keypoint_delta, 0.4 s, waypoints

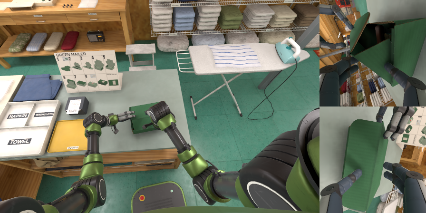R -52 784 417, -35 74 57, -40 -67 63, 47, tips 0 -33 145, 12 32 147, -12 32 147. L -179 826 449, 86 31 41, -41 90 17, 56, tips 0 35 145, 12 -36 146, -12 -39 146. Base. Camera 948, 0 85 53, 100 0 0

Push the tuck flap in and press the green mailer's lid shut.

R497520521500502497496496502t500499500i500501500m500500500 L501508499488528504513472495t500529499i500498500m500500500 B500500500
